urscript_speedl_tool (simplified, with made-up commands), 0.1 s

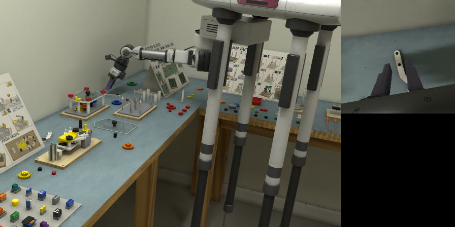R -275 610 2051, -41 91 9, 23 0 97, 26. Base. Camera 661, 3 34 94, 100 -9 0

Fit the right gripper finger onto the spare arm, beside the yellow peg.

speedl(in_tool([0.002, 0.000, 0.069, 0.00, 0.00, 0.00]), a=5)
rq_move(195)
set_base([0.000, 0.000, 0.00])
